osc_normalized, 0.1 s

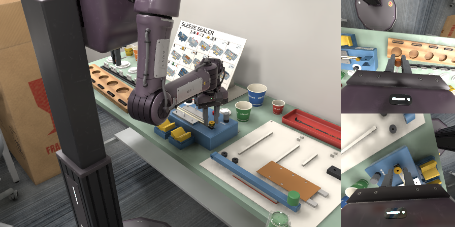R 327 -156 84, 0 -1 -100, -90 44 0, 29. L 248 295 218, 0 0 -100, 5 100 0, 17. Base. Camera -479 -870 779, 56 65 -52, 73 -68 -6

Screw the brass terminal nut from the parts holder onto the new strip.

[-0.007, 0.000, -0.003, -0.001, 0.000, 0.290, 0.48, 0.000, 0.000, 0.000, 0.000, 0.000, 0.000, 1.00, 0.000, 0.000, 0.000]
